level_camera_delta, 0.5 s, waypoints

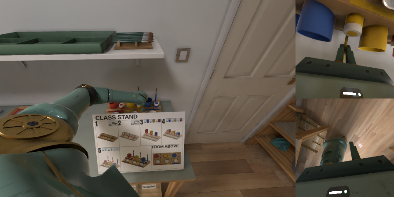R 408 486 -32, 4 100 4, 75 0 -66, 30. L -69 530 672, -12 59 80, -99 0 -14, 8. Base. Head 41 39. Camera 629, 0 63 78, 100 0 0

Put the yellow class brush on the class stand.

R500500500 L499521499500500500492 B500500500
